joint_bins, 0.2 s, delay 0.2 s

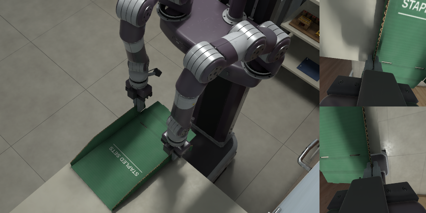R joints -10 42 39 112 -17 -22 28, 332 -116 895, 13 14 -98, -2 -99 -14, 7. L joints -12 57 13 106 -1 4 7, 402 117 893, 0 0 -100, -9 -100 0, 7. Torso joints 854. Base. Camera 964 441 2192, -44 -32 -84, -65 76 5

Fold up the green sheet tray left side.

107 159 79 147 236 128 41 10 128 128 128 128 128 128 128 12 128 128 128 128
